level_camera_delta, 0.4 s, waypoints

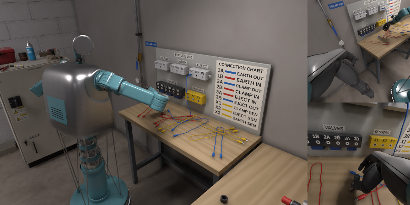R 23 688 1506, -13 82 56, 97 -2 25, 8, tips 18 31 107, 18 63 108, 6 43 74. L -617 559 1688, 21 91 -36, -87 0 -50, 96, tips 15 12 123, 21 -106 124, 4 -106 125. Base. Camera 790, -2 41 91, 100 6 0

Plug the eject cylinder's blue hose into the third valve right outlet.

R532507534501499499500t500500500i500500500m500500500 L500500500
